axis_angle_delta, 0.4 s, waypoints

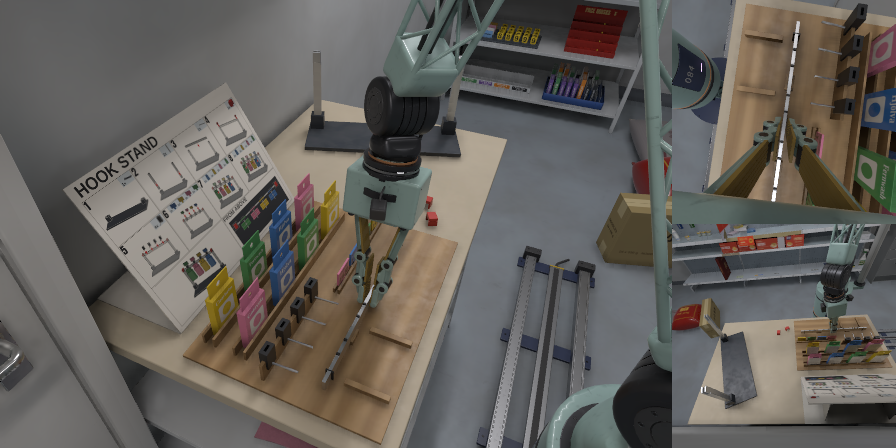R 471 -128 885, 0 20 -98, 100 1 0, 11. Base. Camera 293 426 1529, 31 -70 -64, -91 -42 1

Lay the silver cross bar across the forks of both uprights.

position: 0.0 -0.1 0.0; rotation: 0.68 0.14 -0.72 0.3; gripper: 0.0
base: 0.0 0.0 0.0
